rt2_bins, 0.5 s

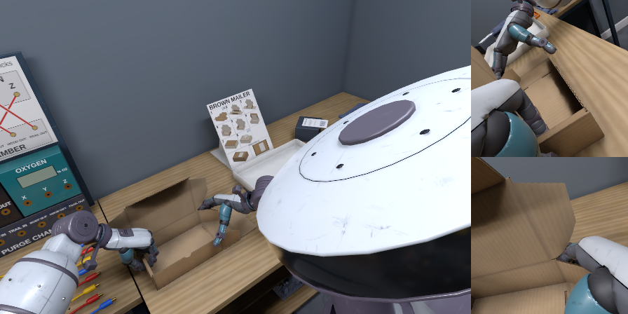R 669 -50 54, 4 77 -64, 97 -18 -15, 119, tips 19 -29 143, 30 145 144, 5 145 146. L 672 166 41, 0 0 -100, 0 100 0, 0, tips 22 -48 151, 25 -72 153, 9 -56 78. Base. Camera 16 202 808, 70 -42 -57, -56 -82 -9

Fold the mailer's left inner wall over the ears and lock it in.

0 131 84 154 111 137 131 0 130 119 119 128 138 120 128 139 118 128 128 128 128 128 128 255 128 128 128 128 128 128 128 128 128 128 128 128
